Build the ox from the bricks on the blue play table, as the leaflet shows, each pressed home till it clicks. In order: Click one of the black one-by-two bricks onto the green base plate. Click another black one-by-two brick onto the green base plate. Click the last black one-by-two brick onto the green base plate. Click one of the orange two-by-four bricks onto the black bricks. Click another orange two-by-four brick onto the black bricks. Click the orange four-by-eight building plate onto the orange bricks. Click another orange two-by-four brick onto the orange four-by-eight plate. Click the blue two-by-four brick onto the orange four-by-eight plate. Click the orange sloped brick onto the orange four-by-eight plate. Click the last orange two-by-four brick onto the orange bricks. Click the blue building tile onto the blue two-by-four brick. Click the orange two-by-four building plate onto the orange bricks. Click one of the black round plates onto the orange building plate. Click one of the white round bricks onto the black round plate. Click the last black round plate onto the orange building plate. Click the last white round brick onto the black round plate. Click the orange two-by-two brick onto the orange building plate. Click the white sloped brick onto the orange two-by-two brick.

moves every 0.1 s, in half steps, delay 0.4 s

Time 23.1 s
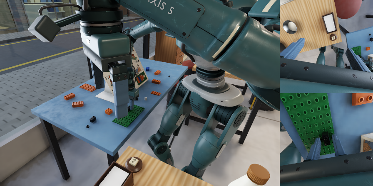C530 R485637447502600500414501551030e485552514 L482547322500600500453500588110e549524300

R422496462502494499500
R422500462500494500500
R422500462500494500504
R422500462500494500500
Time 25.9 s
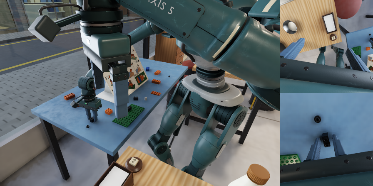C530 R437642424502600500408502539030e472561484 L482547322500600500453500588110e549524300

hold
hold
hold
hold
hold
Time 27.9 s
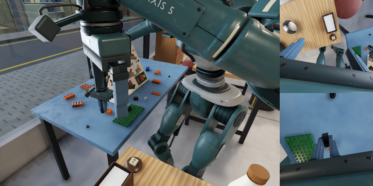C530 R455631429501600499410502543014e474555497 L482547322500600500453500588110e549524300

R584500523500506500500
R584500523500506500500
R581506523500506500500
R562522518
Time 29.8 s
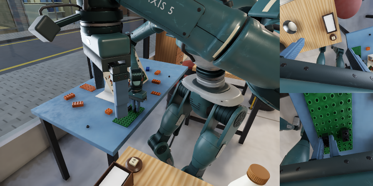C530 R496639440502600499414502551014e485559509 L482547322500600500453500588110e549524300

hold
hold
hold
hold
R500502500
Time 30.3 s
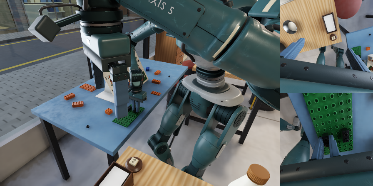C530 R496639440502600499414502551014e485559509 L482547322500600500453500588110e549524300

hold
R500502500
R500502500
R500504500
hold
R500504500
R500506500e495498497
R500508500
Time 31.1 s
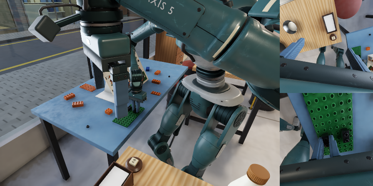C530 R496640440502600499414502551014e485560509 L482547322500600500453500588110e549524300

R500510500
R500510500
R500512500
R500514500
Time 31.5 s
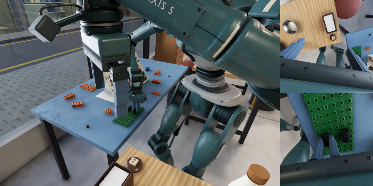C530 R496640440502600499414502551014e485559508 L482547322500600500453500588110e549524300

R501516502
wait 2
R500514500
R500510500
R500506500
R500504500
R500502500
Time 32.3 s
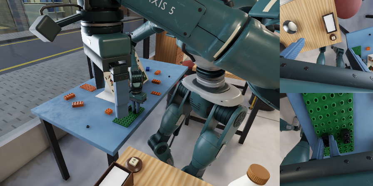C530 R496641440502600499414502551014e484559508 L483547322499600500453500588110e549524300

R500500500
hold
hold
hold
R500498500
R500496500
R500494500
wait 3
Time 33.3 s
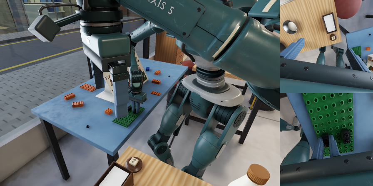C530 R496641440502600499414502551014e484560508 L482547322500600500453500588110e549524300

R500504500
R500506500500500500516
hold
hold
hold
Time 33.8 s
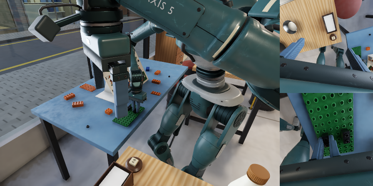C530 R496640440502600499414502551014e484559508 L482547322500600500453500588110e549524300

hold
hold
R500488500
R500472500
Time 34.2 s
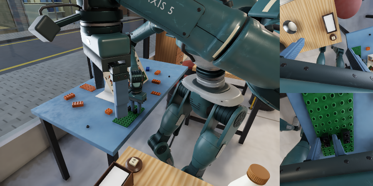C530 R496641440502600499414502551030e484560508 L482547322500600500453500588110e549524300

R498452504500504500500
R499440511500510500500
R500454523500520500500
R500478533500530500500
R500494538500534500500
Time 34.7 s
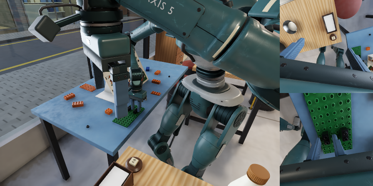C530 R496635440502600499415502552030e484557510 L482547322500600500453500588110e549524300

R498498540500534500500
R496502541500534500500
R498502542500534500500
R498500542500534500500
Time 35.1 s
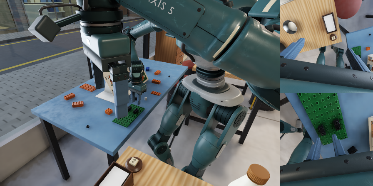C530 R496629446502600499426502567030e486550516 L482547322500600500453500588110e549524300

R498500542500534500500
R498500540500534500500
R498500540500534500500
R498500540500534500500
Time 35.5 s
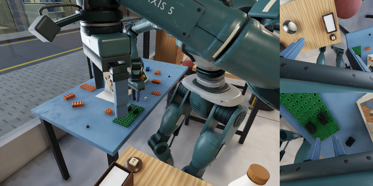C530 R495629455501600498445502584030e489544522 L482547322500600500453500588110e549524300

R499500541500534500500
R499500541500534500500
R498502540502534499504
R499506534500530500500
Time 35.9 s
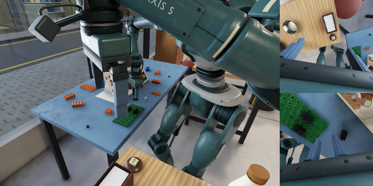C530 R495629462501600498465502594030e492538526 L482547322500600500453500588110e549524300

R499510528500524500500
R500516520500516500500
R501520512500510500504
R502514506
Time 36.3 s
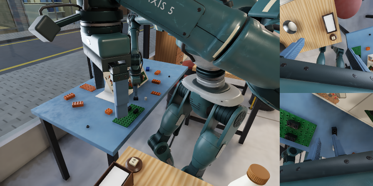C530 R494629471500600498489502599030e494530529 L482547322500600500453500588110e549524300

hold
R500500500
hold
R499500498500500500503
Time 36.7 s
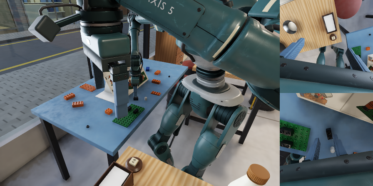C530 R495632474500600498500502600034e495529530 L482547322500600500453500588110e549524300

hold
R500500500500500500494
hold
hold
R500506503
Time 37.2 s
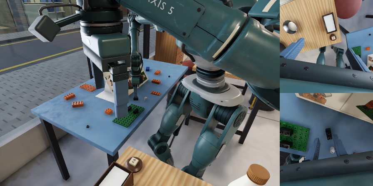C530 R495633474500600498500502600037e495529530 L482547322500600500453500588110e549524300

R501514507
R503524510
R505530509
R504532505502500499503
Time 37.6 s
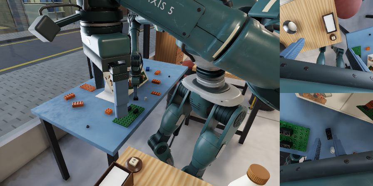C530 R495633474500600498500502600032e495529530 L482547322500600500453500588110e549524300

R501530502
R500522500500500500496
R500514500
hold
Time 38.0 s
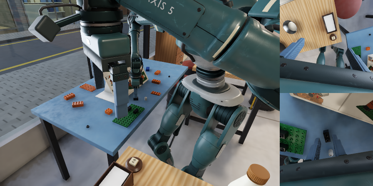C530 R495637476500600498500502600032e495532529 L482547322500600500453500588110e549524300

R500504500
hold
R500500500
hold
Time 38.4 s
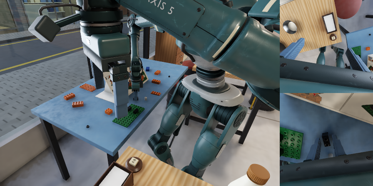C530 R495642476501600498500502600030e494536528 L482547322500600500453500588110e549524300

hold
hold
R500500500500500500470
hold
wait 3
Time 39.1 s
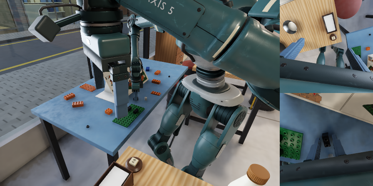C530 R495642476501600498500502600030e494536528 L482547322500600500453500588110e549524300

hold
hold
hold
R500488500
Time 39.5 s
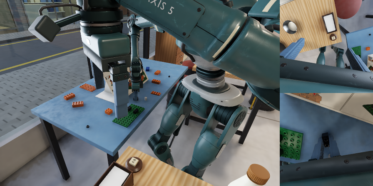C530 R495642476501600498500502600014e494536528 L482547322500600500453500588110e549524300

R499472498
R498450497
R495438494500496500500
R489448476500484500500
R481468456500474500500
R476484443500468500500
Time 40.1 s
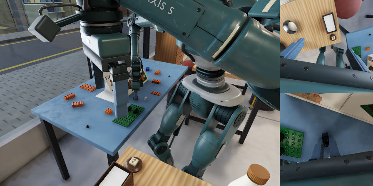C530 R495638476501600498500502600014e495532529 L482547322500600500453500588110e549524300

R474494441500466500500
R474500441500466500500
R474500441500466500500e474544470
R474500441500466500500
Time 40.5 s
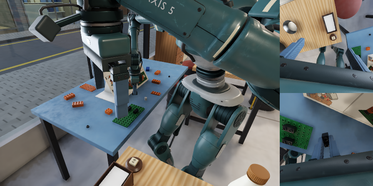C530 R492629470501600498487502599014e494532528 L482547322500600500453500588110e549524300

R474498441500466500500
R474498441500466500500
R472498441498466501500
R474500441500466500500
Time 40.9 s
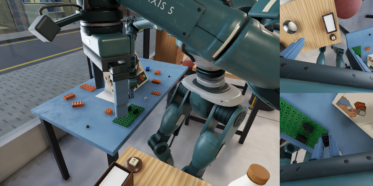C530 R487628458501600499463502593014e489541522 L482547322500600500453500588110e549524300

R474500441500466500500
R474500441500466500500
R474502441498466501500
R474508441498466501500
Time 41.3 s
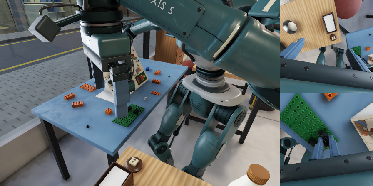C530 R481628445502600499441502580014e483550514 L482547322500600500453500588110e549524300

R477516447500468500500
R483532462500478500500
R490546480500490500500
R496544495500496500500
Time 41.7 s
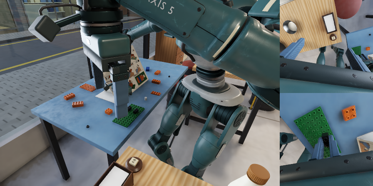C530 R476629433502600499422502563014e478556503 L482547322500600500453500588110e549524300

R500530500
R500514500
hold
hold
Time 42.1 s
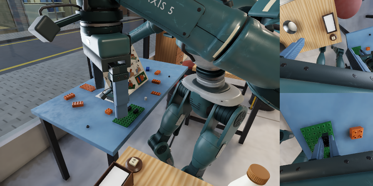C530 R473635426502600500415502552014e477560497 L482547322500600500453500588110e549524300

R500500500
hold
R502502499
hold
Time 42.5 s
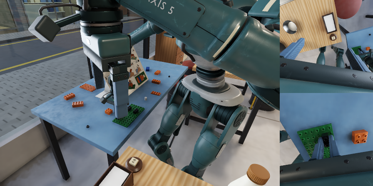C530 R473639426502600500414502551014e478562497 L482547322500600500453500588110e549524300

R503502498
R503502498
R502502499
R499502498
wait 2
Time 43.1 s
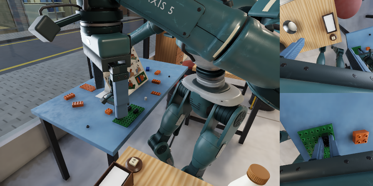C530 R473639426502600500414502551014e478562496 L482547322500600500453500588110e549524300

hold
hold
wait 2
R500502500
R500504500
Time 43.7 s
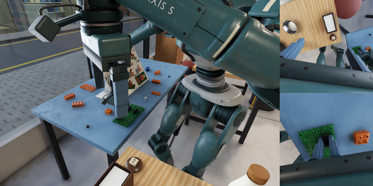C530 R473639426502600500414502551014e478562496 L482547322500600500453500588110e549524300

hold
R501504502
R501506502
R501508502
R501512502
R501516502
R500518500
R500522500
R500524500
hold
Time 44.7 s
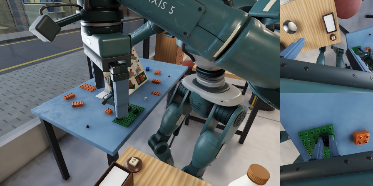C530 R473640426502600500414502551014e478562496 L483547322499600500453500588110e549524300

hold
R501520502
R501516502
R501506502
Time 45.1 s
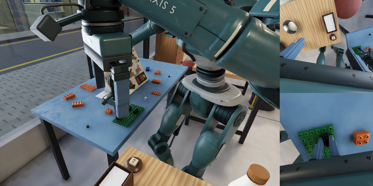C530 R473640425502600500414502551015e478562495 L483547322499600500453500588110e549524300

R501500502
R501496502
R500494503
R498494501
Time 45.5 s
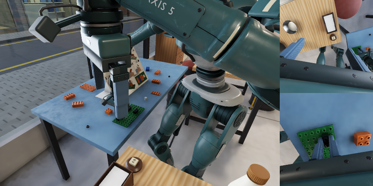C530 R473641425502600499414502551014e478563496 L483547322500600500453500588110e549524300

hold
hold
hold
R502502499
R502506499
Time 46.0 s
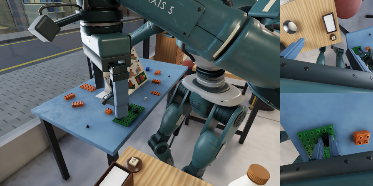C530 R473640426502600500414502552014e478562496 L482547322500600500453500588110e549524300

R501508502
R501506502
R500508503
R500510503
R501508502
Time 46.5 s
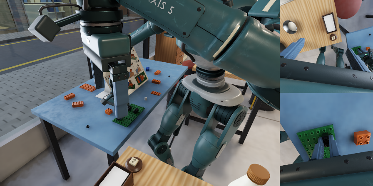C530 R473641426502600499414502551014e478563496 L482547322500600500453500588110e549524300

R501504502
R501502502
R500500500
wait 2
R500500500500500500516
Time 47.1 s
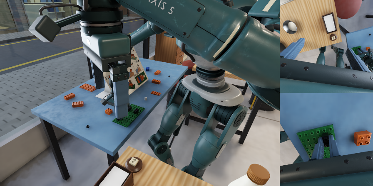C530 R473641426502600499414502551014e478563496 L482547322500600500453500588110e549524300

hold
hold
hold
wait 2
R500486500
